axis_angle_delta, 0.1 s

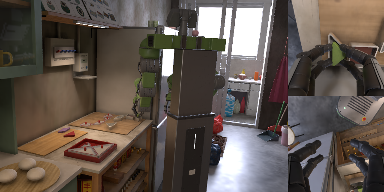R 326 -147 109, 0 0 -100, -46 89 0, 60, tips 18 -38 147, 18 37 147, -18 37 147, -18 -38 147. L 489 56 59, 0 -1 -100, 70 71 0, 12, tips 19 14 146, 18 -14 146, -18 -14 146, -18 15 146. Base. Camera -1296 929 616, 87 -45 -20, -45 -89 5

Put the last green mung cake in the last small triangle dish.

right position: 0.0 0.0 0.0; rotation: -0.85 0.52 0.00 0.1; gripper: 6.0; thumb: 0.0 0.0 0.0; index: 0.0 0.0 0.0; middle: 0.0 0.0 0.0; ring: 0.0 0.0 0.0
left position: -0.5 -0.1 -0.9; rotation: 0.53 0.23 0.82 0.5; gripper: 0.0; thumb: 0.0 -1.0 -0.4; index: 0.1 1.4 -0.5; middle: 0.1 1.3 -0.5; ring: 0.1 -1.6 -0.7
base: 0.0 0.0 0.0
